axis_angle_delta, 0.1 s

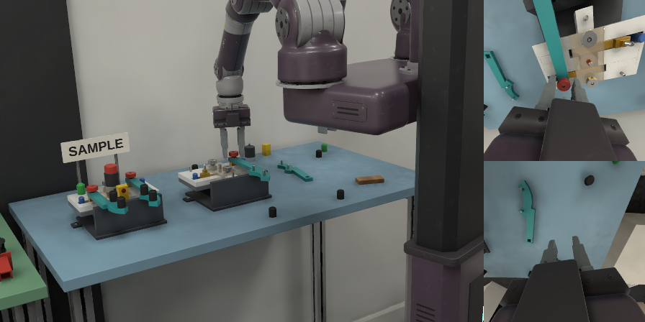R 414 -306 121, 0 0 -100, -1 -100 0, 32. L 506 -20 99, 1 -1 -100, 62 78 0, 32. Base. Camera -671 1072 527, 70 -66 -27, -70 -71 -5

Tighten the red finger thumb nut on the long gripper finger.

right position: 0.0 0.0 0.0
left position: 0.0 0.0 0.0; rotation: 0.98 -0.09 0.18 0.2
base: 0.0 0.0 0.0
